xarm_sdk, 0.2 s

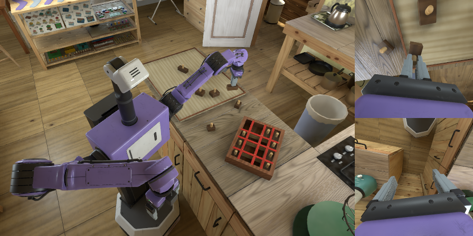R 392 -160 336, 0 0 -100, 0 100 0, 94. L 153 775 118, 0 0 -100, -74 68 0, 14. Base. Camera 600 -337 1067, -42 50 -75, 77 64 0
right.set_servo_cartesian([392.2, -160.2, 336.4, 180.0, 0.0, -180.0])
right.set_gripper_position(850)
left.set_servo_cartesian([152.5, 774.9, 118.3, 180.0, 0.3, -132.5])
left.set_gripper_position(123)
base.move(0.0, 0.0, 0.0)

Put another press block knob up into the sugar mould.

right.set_servo_cartesian([392.3, -160.4, 336.4, 180.0, 0.0, -180.0])
left.set_servo_cartesian([182.3, 749.1, 150.9, 180.2, 0.1, -128.4])
left.set_gripper_position(81)
